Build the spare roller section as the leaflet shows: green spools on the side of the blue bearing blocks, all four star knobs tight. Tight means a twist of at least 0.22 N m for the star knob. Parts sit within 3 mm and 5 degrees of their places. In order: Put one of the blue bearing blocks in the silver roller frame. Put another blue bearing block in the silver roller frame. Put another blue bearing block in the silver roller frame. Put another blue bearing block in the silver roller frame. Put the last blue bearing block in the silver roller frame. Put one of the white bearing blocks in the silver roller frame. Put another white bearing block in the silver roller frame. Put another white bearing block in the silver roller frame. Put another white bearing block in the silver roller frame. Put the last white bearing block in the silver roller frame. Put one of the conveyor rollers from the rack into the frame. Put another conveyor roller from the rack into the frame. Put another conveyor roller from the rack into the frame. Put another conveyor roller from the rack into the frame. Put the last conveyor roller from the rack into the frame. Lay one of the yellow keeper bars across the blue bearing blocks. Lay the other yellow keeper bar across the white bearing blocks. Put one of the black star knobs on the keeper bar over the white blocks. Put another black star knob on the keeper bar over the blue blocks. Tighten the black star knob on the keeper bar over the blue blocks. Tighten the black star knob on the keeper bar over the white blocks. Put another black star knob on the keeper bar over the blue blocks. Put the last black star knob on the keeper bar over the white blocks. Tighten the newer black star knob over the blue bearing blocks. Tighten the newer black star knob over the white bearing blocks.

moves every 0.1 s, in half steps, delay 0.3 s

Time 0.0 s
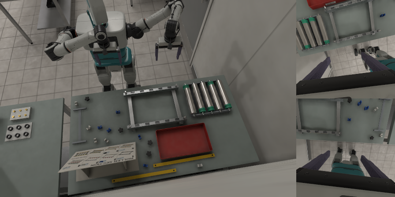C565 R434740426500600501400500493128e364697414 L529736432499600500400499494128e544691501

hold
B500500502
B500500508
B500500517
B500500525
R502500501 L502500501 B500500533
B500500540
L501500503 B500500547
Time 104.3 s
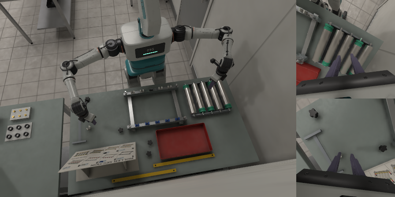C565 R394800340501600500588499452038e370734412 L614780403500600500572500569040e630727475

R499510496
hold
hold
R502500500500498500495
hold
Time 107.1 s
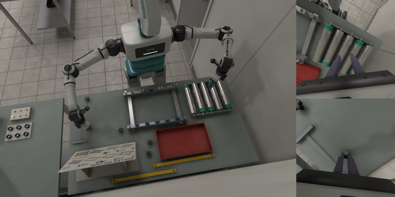C565 R387814336500600499578499437015e371737410 L614780403500600500572500569040e630726475

R568426540502454500500
R589454554502446500500
R599480563502442500500
R603494566502440499500
R604500568503438497500
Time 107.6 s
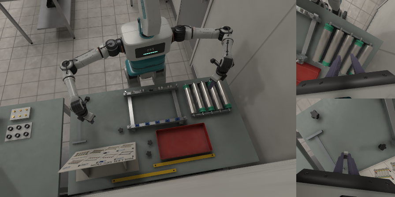C565 R399796343500600499592500460015e369733413 L614780403500600500572500569040e630726475

R604502568502438499500e508498484
R607502567502438499500e516496469
R607502565502438499500
R607502565502438499500
R605502564502438499500
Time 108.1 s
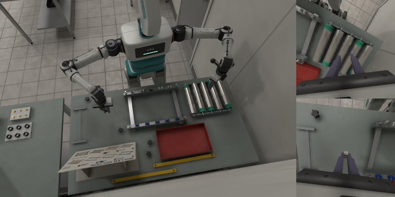C565 R429794363500600499598501522015e371733410 L614780403501600500572499569040e630726475

R603500566502440499500
R603500564502440499500
R605502564500440498500e578504429
R607502565500440498500e591500428
R605502564500440498500
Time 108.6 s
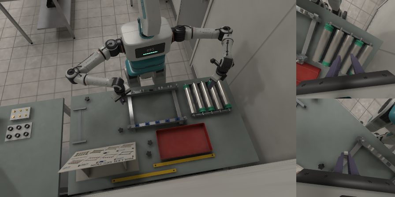C565 R458794381500600500569500572015e384735394 L614780403501600500572499569040e630727475

R604500562502440499500
R604498560502440499500
R604500562500440498500
R593506557500444498500
R573512546500454498500
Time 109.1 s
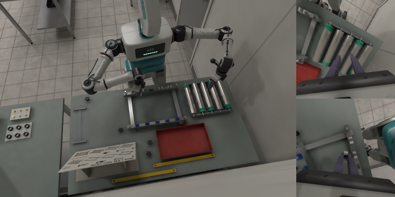C565 R484794397500600500524500597015e408735379 L614780403501600500572499569040e630727475

R545526526500474498500
R520534511500492498500
R506524501
hold
hold
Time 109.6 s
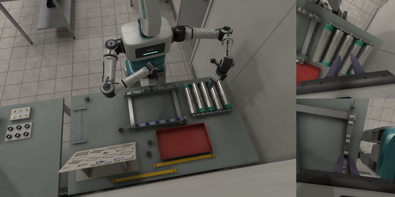C565 R503799410500600500485500599015e437739374 L614780403501600500572500569040e630727475

hold
R500500500
R500502502
R500506502
R500508502
R500510502
R500512500
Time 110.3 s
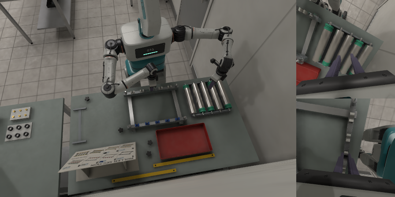C565 R503801410500600501485500599015e437740374 L614780403500600500572500569040e630727475

R500514500
R500514502
R500510502
hold
hold
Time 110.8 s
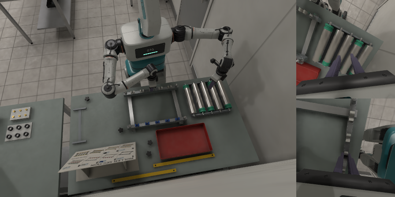C565 R503804410500600500485500599015e437741374 L614780403500600500572500569040e630727475

R500502502502498500515
hold
hold
hold
R500496498 L500502498500502500506
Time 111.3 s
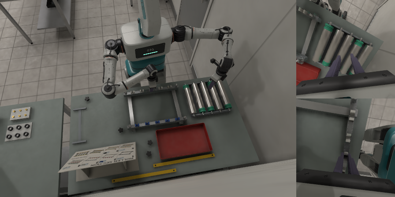C565 R503805410500600501484499599016e437742374 L614780403500600500572500569040e630727475

R495476495 L498516491500520500500
R487454486 L494532482500542500516
R461454467 L491552471500566500500
R429464447 L489566464500582500500
R411474436 L489566472500562500500e496510476
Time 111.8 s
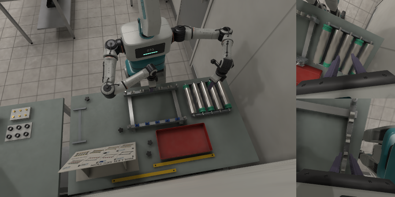C565 R502800409500600501484499599030e435739374 L613784401500600500582500557056e630728473

R407480435500500500500 L493558486499532498500
R405480434 L497534495498512500500
R405480434e394482549 L500512500498504500505
R404478430
R403478429 L500500500
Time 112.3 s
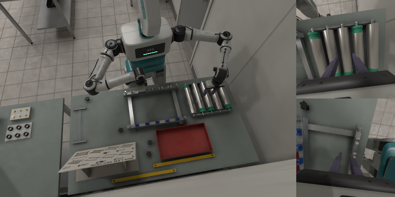C565 R479792392501600501484499599030e405735380 L611799395501600500599499515056e629731468

R403478429
R403478429 L500500500500500500497
R404480430
R406482432
R407482435 L500500498500498500507
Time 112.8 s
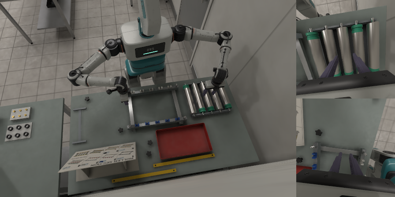C565 R453786373501600501484499599030e382732396 L611799395501600500599499514061e630730468

R413482436
R427486446
R446492461
R471496478
hold
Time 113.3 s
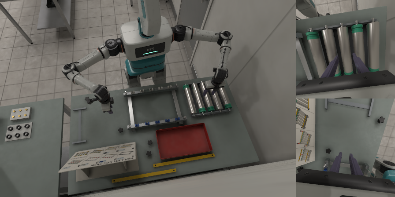C565 R429781355501600502484499599030e375731404 L611799395501600500599499515058e630730468

hold
hold
hold
hold
L500518502
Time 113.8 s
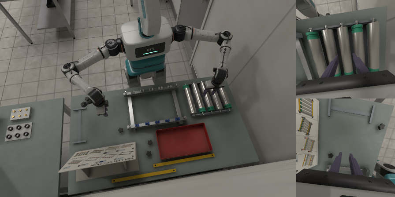C565 R425781353501600501484499599030e374731405 L611799395501600500599499515058e630730468

L501538502
L503546503
L502546500500502502500
L500542500
L502536500500500500500
L502522500
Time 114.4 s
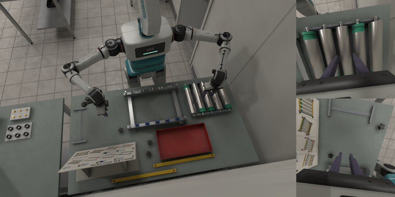C565 R425781353500600501484499599030e375731405 L611807395501600500599499515058e629732468

hold
hold
L500500500500500500460
L500500500500500500460
L500500500500500500460
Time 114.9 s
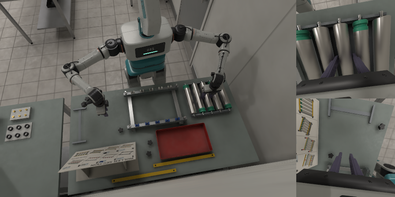C565 R425781353500600501484499599030e375731405 L612813395501600500599499514058e629734468

hold
L500500500500500500460
L500500500500500500490
L500500500500500500490
L500500500500500500490
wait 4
L500470500
L498438500
L479406495
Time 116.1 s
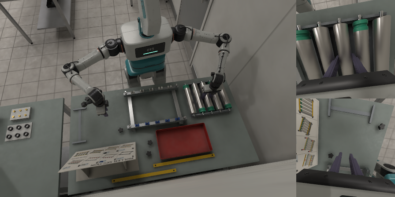C565 R425781353500600501484499599030e375731405 L612813395501600500599499514049e629734468

L450394493
L415418486
L390456480
L380482477e475484428
Re497498503 L377492479
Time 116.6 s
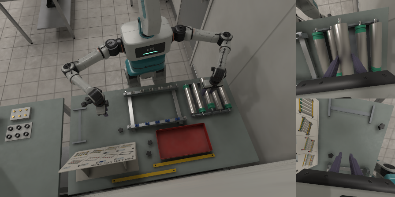C565 R425781353500600501484499599030e375731405 L601793394501600500599499515049e629729464

L375498478
L372500477
L374498478
L374494476
L374496478e424490416
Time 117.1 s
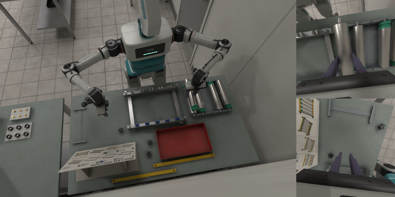C565 R425781353500600501484499599030e375731405 L568792387501600500599499515049e619727442

L375500480e419490423
L375498480e413494430
L375498480e407500437
L374496478e395498442
L374496476e389496451
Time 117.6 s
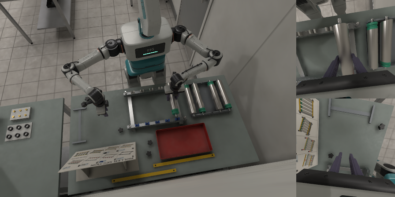C565 R425781353500600501484499599030e375731405 L533792381501600501599499515049e598726419

L376494476e384498460
L381498480e388502471
L405510486e409506483
L435524489e440508493
L467534493
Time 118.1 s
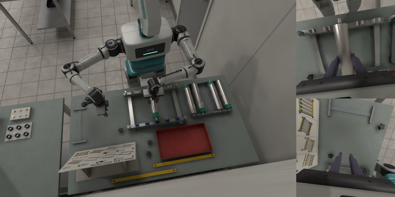C565 R425781352500600501484499599030e375731405 L502792375501600501599499514049e573725408

L486538497
L498524500
hold
hold
hold
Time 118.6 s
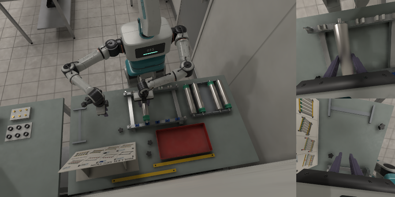C565 R425781352500600501484499599030e375731405 L489800374501600500599499514049e558730405

hold
L502500499
L503502497
L501506496
L500508498
L500508500
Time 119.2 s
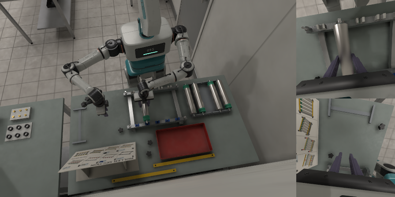C565 R425781353500600501484499599030e375731405 L490801373501600500599499514049e558730405

L500508502
L500508500
L500508500
L500508500
L500508500
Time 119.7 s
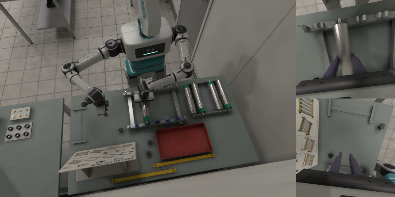C565 R425781353500600501484499599030e375731405 L490804373501600500599499514049e558732405

hold
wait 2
L500500502500500500514
L500500502500500500509
hold
hold
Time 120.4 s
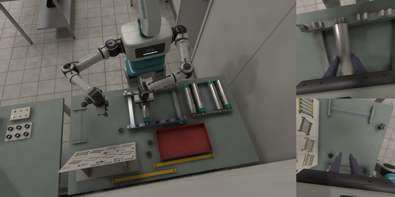C565 R425781353500600501484499599030e375731405 L490806373501600500599499514049e558733405

L502486500
L504462501
L526446505
L563444510e566464509
L595460516
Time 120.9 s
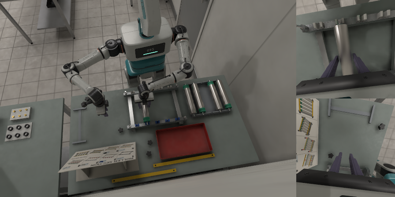C565 R425781353500600501484499599030e375731405 L490802373501600500599499514058e558731405

L610482520
L618498524
L621504521e608502544
L621506521e599500550
L620504523e596500560
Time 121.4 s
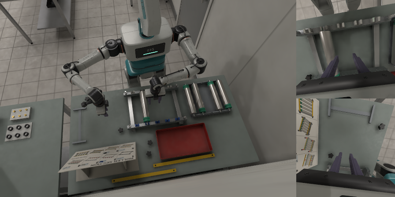C565 R425781353501600501484499599030e375731405 L511793377500600499599500514058e577726409

L620504525e590502567
L620500525e584502573
L620500523e575500577
L619500520
L619500520
